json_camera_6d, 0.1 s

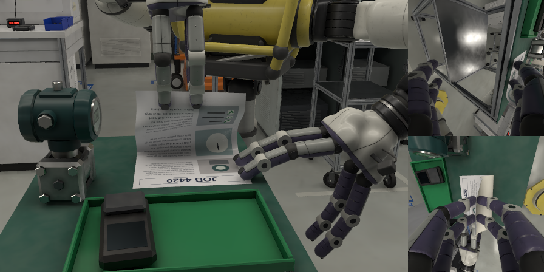R -45 -76 791, 4 100 8, -8 -7 99, 0, tips 29 -9 236, 29 14 237, -29 11 236, -29 -11 235. L 158 131 817, -75 64 18, -66 -68 -31, 202, tips 29 117 235, 29 -117 235, -29 -117 235, -29 117 235. Camera 1309, 0 -94 -35
{"right": {"position": [-0.045, -0.076, 0.791], "rotation": [-0.996, 0.041, -0.079, -0.082, -0.074, 0.994], "gripper": 0.000, "thumb": [0.029, -0.009, 0.236], "index": [0.029, 0.014, 0.237], "middle": [-0.029, 0.011, 0.236], "ring": [-0.029, -0.011, 0.235]}, "left": {"position": [0.158, 0.131, 0.817], "rotation": [0.080, 0.350, -0.933, -0.662, -0.681, -0.313], "gripper": 0.202, "thumb": [0.029, 0.117, 0.235], "index": [0.029, -0.117, 0.235], "middle": [-0.029, -0.117, 0.235], "ring": [-0.029, 0.117, 0.235]}}

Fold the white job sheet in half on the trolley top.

{"right": {"position": [-0.042, -0.044, 0.764], "rotation": [-0.997, 0.027, -0.074, -0.075, -0.042, 0.996], "gripper": 0.000, "thumb": [0.029, 0.001, 0.231], "index": [0.029, -0.003, 0.229], "middle": [-0.029, -0.004, 0.229], "ring": [-0.029, 0.002, 0.230]}, "left": {"position": [0.158, 0.132, 0.817], "rotation": [0.081, 0.352, -0.933, -0.666, -0.678, -0.313], "gripper": 0.202, "thumb": [0.029, 0.115, 0.235], "index": [0.029, -0.117, 0.235], "middle": [-0.029, -0.117, 0.235], "ring": [-0.029, 0.116, 0.234]}}
